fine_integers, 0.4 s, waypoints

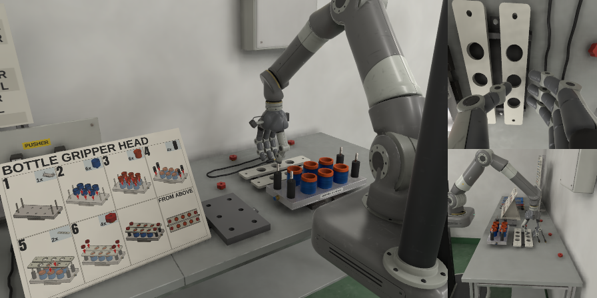R 616 -123 58, -1 0 -100, 100 -7 -1, 31, tips 0 -34 176, 30 21 178, 0 21 178, -30 21 178. Base. Camera -268 625 524, 80 -48 -36, -53 -85 -4
61568,-12302,5778,-22985,-21353,68,3111,0,-3353,17611,3034,2092,17846,0,2088,17835,-3034,2095,17837,0,0,0

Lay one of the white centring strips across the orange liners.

61549,-12333,5434,-23002,-21431,-1,1829,0,-2376,17564,3034,1757,17795,0,1734,17783,-3034,1734,17783,1,-2,-2
